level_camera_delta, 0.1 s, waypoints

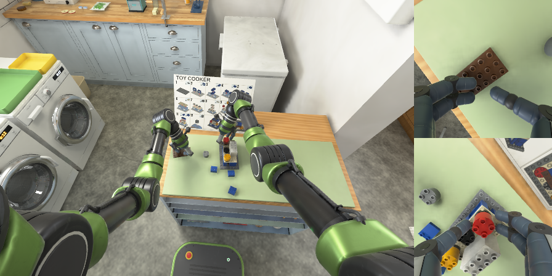R 96 793 528, 3 100 0, 70 -2 71, 36, tips 0 -27 145, 12 26 146, -12 26 147. L -127 848 484, 0 100 0, 82 0 -57, 19, tips 0 18 130, 12 -17 130, -12 -18 131. Base. Camera 884, 0 83 56, 100 0 0

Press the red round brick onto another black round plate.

R499480498500500500498t500502500i500498500m500498500 L500500500501501500501t500500499i500500500m500500500 B500500500
